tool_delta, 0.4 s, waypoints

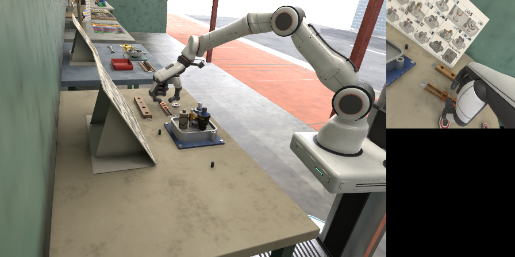R -84 503 1237, -2 100 -1, -94 -2 -35, 15, tips 24 41 155, 24 93 156, 9 62 105, -14 57 94, -30 56 84. Base. Camera 534, 4 45 89, 100 -9 0

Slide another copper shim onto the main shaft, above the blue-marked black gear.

R505499528500498500499t500500500i500500500m500500500r500500500l500500500 B500500500
